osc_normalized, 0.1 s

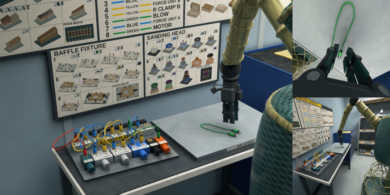R 653 -390 91, -7 -2 -100, 30 -95 0, 25. Base. Camera -415 922 931, 72 -57 -41, -63 -78 -2

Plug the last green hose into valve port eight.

[-0.005, -0.005, -0.013, 0.002, -0.013, 0.007, 0.56, 0.000, 0.000, 0.000]
